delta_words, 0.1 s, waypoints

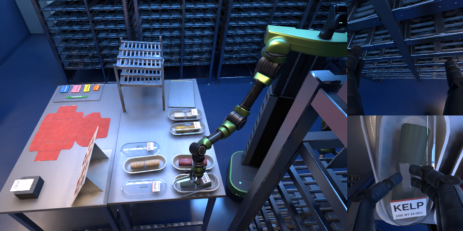R 130 1206 674, -14 99 0, -31 -4 95, 10, tips 0 -13 144, 12 14 146, -12 14 146. L 949 1085 689, 27 51 -82, -93 35 -9, 126, tips 0 75 145, 12 -74 147, -12 -74 147. Base. Camera 1289, 0 69 72, 100 0 0

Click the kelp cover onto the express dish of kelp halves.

R up 2 close 10t500525486i500479490m500478490 L away 1 tipaway 0 B500500500
